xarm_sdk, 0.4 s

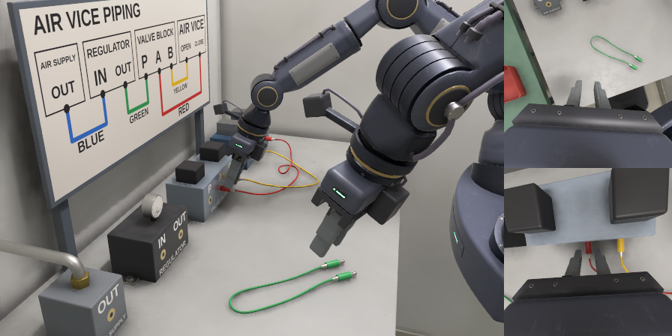R 656 -33 63, 32 11 -94, 1 -99 -11, 24. L 372 382 214, 35 -16 -92, -40 -92 0, 23. Base. Camera 315 859 515, 28 -87 -40, -95 -31 1
right.set_servo_cartesian([655.7, -33.2, 62.9, -173.1, -18.9, -1.8])
right.set_gripper_position(188)
left.set_servo_cartesian([371.7, 382.2, 213.9, 179.7, -22.6, -23.5])
left.set_gripper_position(177)
base.move(0.0, 0.0, 0.0)

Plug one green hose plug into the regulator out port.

right.set_servo_cartesian([601.3, -85.3, 113.9, -174.1, -19.2, 0.8])
left.set_servo_cartesian([377.7, 319.1, 184.9, 179.8, -21.7, -52.7])
